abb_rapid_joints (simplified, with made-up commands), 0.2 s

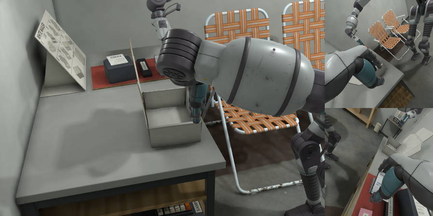R joints 120 71 -118 94 130 -55 -82, 631 -417 884, 0 0 -100, 10 99 0, 95, tips 21 0 154, 30 116 155, 6 115 155. L joints 84 45 -49 82 109 -99 -78, 712 255 997, -4 -8 -100, 40 91 -9, 33, tips 22 -31 153, 30 -85 155, 6 -85 154. Torso joints 470. Base. Camera 956 1006 1470, -17 -85 -50, -97 23 -6
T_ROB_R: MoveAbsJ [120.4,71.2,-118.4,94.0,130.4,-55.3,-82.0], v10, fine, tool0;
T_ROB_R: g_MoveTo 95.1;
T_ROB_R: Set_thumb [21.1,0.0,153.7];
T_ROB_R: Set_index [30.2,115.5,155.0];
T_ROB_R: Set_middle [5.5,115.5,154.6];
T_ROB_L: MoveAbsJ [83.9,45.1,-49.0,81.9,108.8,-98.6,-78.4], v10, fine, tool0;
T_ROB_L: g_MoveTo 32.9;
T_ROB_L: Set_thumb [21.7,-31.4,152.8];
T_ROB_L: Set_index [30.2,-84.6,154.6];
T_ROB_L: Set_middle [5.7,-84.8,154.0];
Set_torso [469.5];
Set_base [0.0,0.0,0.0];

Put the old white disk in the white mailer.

T_ROB_R: MoveAbsJ [123.7,70.8,-118.3,96.0,129.6,-56.8,-77.8], v200, fine, tool0;
T_ROB_R: g_MoveTo 80.6;
T_ROB_R: Set_thumb [22.2,14.2,155.3];
T_ROB_R: Set_index [30.0,105.7,155.9];
T_ROB_R: Set_middle [5.5,110.8,154.6];
T_ROB_L: MoveAbsJ [83.8,45.0,-49.1,81.6,108.7,-98.6,-78.6], v10, fine, tool0;
T_ROB_L: g_MoveTo 33.0;
T_ROB_L: Set_thumb [20.9,-31.5,152.8];
T_ROB_L: Set_index [30.2,-84.4,154.7];
T_ROB_L: Set_middle [5.8,-85.4,154.0];
Set_torso [470.5];
Set_base [0.0,-0.1,0.0];
